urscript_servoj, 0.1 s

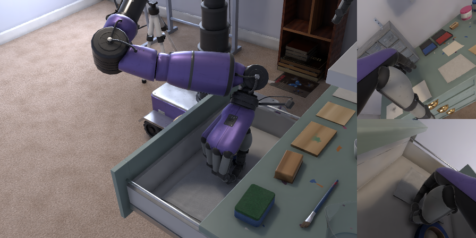R joints 33 65 -50 110 25 -104 130, 609 -719 4, 8 -11 -99, -1 -99 11, 0, tips 30 68 196, 32 91 198, 12 75 124, -17 71 110, -37 69 99. L joints 93 3 -78 93 49 -100 82, 752 -136 356, 0 0 -100, -100 0 0, 168, tips 26 19 216, 37 -182 218, 7 -183 219, -22 -184 213, -49 -181 180. Torso joints 350. Camera 1124 -1505 979, -54 58 -61, 76 65 -6
servoj([0.5831, 1.1323, -0.8791, 1.9222, 0.4411, -1.8185, 2.2665]) # right
rq_move(255) # right
set_thumb([0.030, 0.068, 0.196]) # right
set_index([0.032, 0.091, 0.198]) # right
set_middle([0.012, 0.075, 0.124]) # right
set_ring([-0.017, 0.071, 0.110]) # right
set_little([-0.037, 0.069, 0.099]) # right
servoj([1.6181, 0.0459, -1.3553, 1.6257, 0.8557, -1.7393, 1.4370]) # left
rq_move(0) # left
set_thumb([0.026, 0.019, 0.216]) # left
set_index([0.037, -0.182, 0.218]) # left
set_middle([0.007, -0.183, 0.219]) # left
set_ring([-0.022, -0.184, 0.213]) # left
set_little([-0.049, -0.181, 0.180]) # left
set_torso([0.350])

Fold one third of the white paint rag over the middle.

servoj([0.5782, 1.1482, -0.8594, 1.9254, 0.4812, -1.7953, 2.2583]) # right
rq_move(254) # right
set_thumb([0.032, 0.091, 0.186]) # right
set_index([0.036, 0.070, 0.186]) # right
set_middle([0.012, 0.075, 0.118]) # right
set_ring([-0.018, 0.072, 0.105]) # right
set_little([-0.036, 0.071, 0.095]) # right
